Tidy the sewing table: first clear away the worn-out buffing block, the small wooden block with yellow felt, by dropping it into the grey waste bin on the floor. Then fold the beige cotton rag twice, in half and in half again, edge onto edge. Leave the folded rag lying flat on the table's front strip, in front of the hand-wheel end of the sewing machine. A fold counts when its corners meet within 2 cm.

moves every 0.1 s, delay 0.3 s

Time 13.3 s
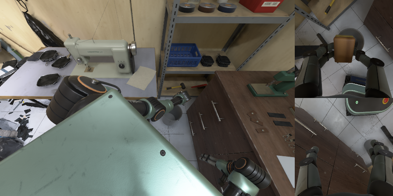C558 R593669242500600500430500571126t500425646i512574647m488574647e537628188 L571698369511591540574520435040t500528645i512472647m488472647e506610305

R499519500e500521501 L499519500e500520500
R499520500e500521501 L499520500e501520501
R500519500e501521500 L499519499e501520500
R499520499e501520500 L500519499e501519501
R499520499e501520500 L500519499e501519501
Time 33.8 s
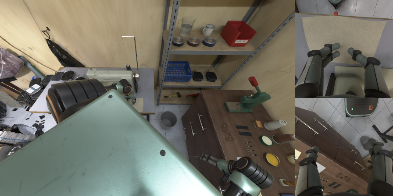C558 R593667242500600500430500571126t500425646i512574647m488574647e539628188 L462691360501600500400501500011t500514643i512486645m488486645e409601310

hold
L500499499
hold
hold
L500500498
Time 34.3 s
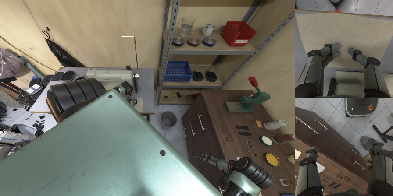C558 R593667242500600500430500571126t500425646i512574647m488574647e539628188 L463695360501600500400501500020t500519645i512482646m488482646e411605308

L500501498
L500501499
hold
Lt500500501
hold
Lt500497500i500503500m500503500
Lt500495500i500504500m500504500
hold
Lt500496500i500504500m500504500
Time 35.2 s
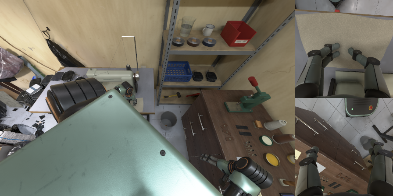C557 R593667243500600500430500571126t500425646i512574647m488574647e539628189 L463695360500600500400500500019t500519645i512483646m488483646e411605308

Lt500496500i500504500m500504500
Lt500496500i500504500m500504500
Li500504500m500504500
Lt500496500i500504500m500504500
Lt500497501i500504501m500504501
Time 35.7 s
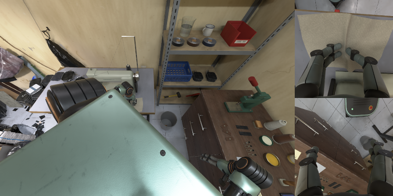C557 R593667243500600500430500571126t500425646i512574647m488574647e539628189 L463695360501600500400501500007t500512645i512488646m488489646e411605308

Lt500497501i500504501m500504501
Lt500497500i500504500m500504500
Lt500495500i500506500m500505500
Lt500495500i500506500m500506500
Lt500499499i500501499m500501499
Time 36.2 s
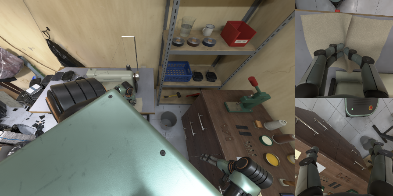C557 R593667243500600500430500571126t500425646i512574647m488574647e538628189 L463695360501600500400501500000t500508646i512494647m488494647e411605308

Lt500494498i500505498m500505498
Lt500490495i500508496m500508496
Lt500488495i500510496m500510496
hold
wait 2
L499496499t500492496i500506497m500507497
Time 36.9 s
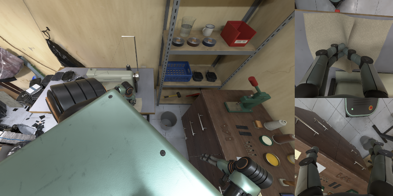C557 R593667243500600500430500571126t500425646i512574647m488574647e539628189 L463695360501600500400501500000t500506646i512496647m488495647e411605308

L499491499t500503499i500495499m500496499
L500492499t500515500i500483500m500484500
L499496498t500520500i500479500m500480500
Lm500482500
L499499499m500490500
hold
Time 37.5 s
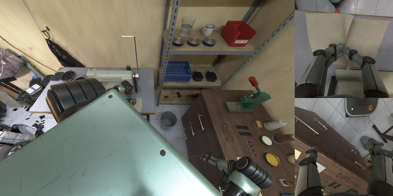C558 R593667242500600500430500571126t500425646i512574647m488574647e539628188 L462693360501600500400501500016t500517646i512484647m488485647e410603309

Li500499500
L499499499
hold
hold
L499499499
hold
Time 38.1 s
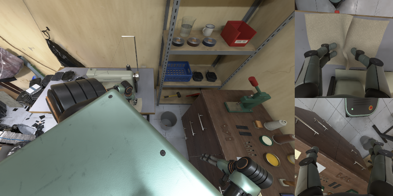C558 R593667242500600500430500571126t500425646i512574647m488574647e539628188 L462693360501600500400501500035t500526646i512475647m488475647e409602309

L499499499
L499502499
L500504499
L500505499
L500504498
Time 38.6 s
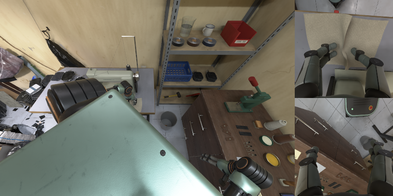C558 R593667242500600500430500571126t500425646i512574647m488574647e539628188 L462693360501600500400501500035t500526646i512475647m488475647e409602309

hold
hold
hold
Lt500496500i500504500m500504500
Lt500495500i500505500m500505500
Lt500495500i500505500m500505500
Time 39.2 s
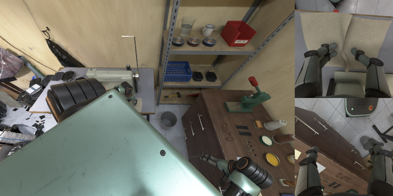C558 R593667243500600500430500571126t500425646i512574647m488574647e539628188 L462695360501600500400501500035t500526646i512475647m488475647e410604308

Lt500495500i500505500m500505500
Lt500495500i500505500m500505500
Lt500495500i500505500m500505500
Lt500495500i500505500m500505500
Lt500495500i500505500m500505500
Lt500495500i500505500m500505500
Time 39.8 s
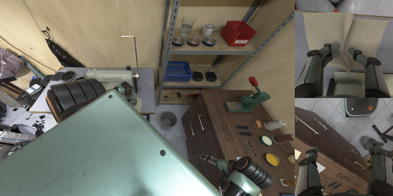C558 R593667243500600500430500571126t500425646i512574647m488574647e539628188 L462695360501600500400501500020t500519645i512482647m488482647e410604308

Lt500495500i500505500m500505500
Lt500495500i500505500m500505500
Lt500495500i500505500m500505500
Lt500495500i500506500m500505500
Lt500495500i500506500m500505500
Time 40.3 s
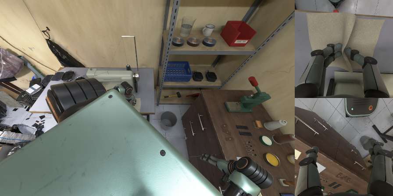C558 R593667243500600500430500571126t500425646i512574647m488574647e539628188 L462695360501600500400501500006t500512645i512489647m488489647e410604308

Lt500495500i500506500m500506500
Lt500496499i500507499m500506499
Lt500497499i500504499m500503499
Lt500492497i500507497m500506497
Lt500489495i500509496m500508496
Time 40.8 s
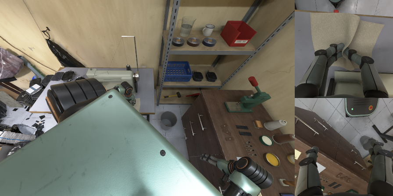C557 R593667243500600500430500571126t500425646i512574647m488574647e539628189 L462695360501600500400501500000t500508647i512494648m488493648e410604308

Lt500488494i500510495m500510495
Lm500509496
hold
hold
hold
hold
